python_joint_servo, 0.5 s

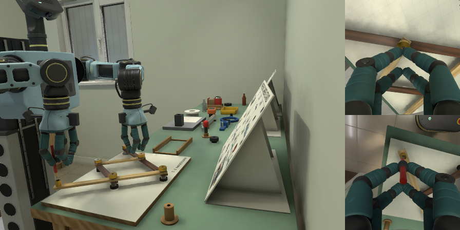R joints 73 88 -73 135 -89 93 132, 325 -313 102, -5 -2 -100, -8 100 -2, 8, tips 18 -11 130, 19 13 131, -19 5 130, -19 -5 130. L joints 86 -7 -92 67 -93 88 38, 449 -109 67, 0 1 -100, 81 -59 -1, 0, tips 18 7 131, 19 -7 131, -19 -7 132, -19 8 131. Torso joints 627. Base. Camera 743 -838 326, -22 96 -20, 98 21 -5
right.servo_j([1.268, 1.543, -1.266, 2.364, -1.553, 1.631, 2.311])
right.gripper.move(0.008)
right.move_thumb(0.018, -0.011, 0.130)
right.move_index(0.019, 0.013, 0.131)
right.move_middle(-0.019, 0.005, 0.130)
right.move_ring(-0.019, -0.005, 0.130)
left.servo_j([1.509, -0.125, -1.611, 1.169, -1.617, 1.529, 0.670])
left.gripper.move(0.000)
left.move_thumb(0.018, 0.007, 0.131)
left.move_index(0.019, -0.007, 0.131)
left.move_middle(-0.019, -0.007, 0.132)
left.move_ring(-0.019, 0.008, 0.131)
torso.move(0.627)
base.move(0.000, 0.000, 0.000)

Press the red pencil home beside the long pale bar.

right.gripper.move(0.000)
right.move_thumb(0.018, 0.004, 0.123)
right.move_index(0.017, -0.012, 0.117)
right.move_middle(-0.019, -0.016, 0.117)
right.move_ring(-0.019, 0.016, 0.117)
left.servo_j([1.494, -0.095, -1.597, 1.192, -1.612, 1.500, 0.672])
left.move_thumb(0.018, -0.011, 0.122)
left.move_index(0.019, 0.018, 0.117)
left.move_middle(-0.019, 0.019, 0.116)
left.move_ring(-0.019, -0.018, 0.117)
base.move(0.000, 0.000, -0.001)
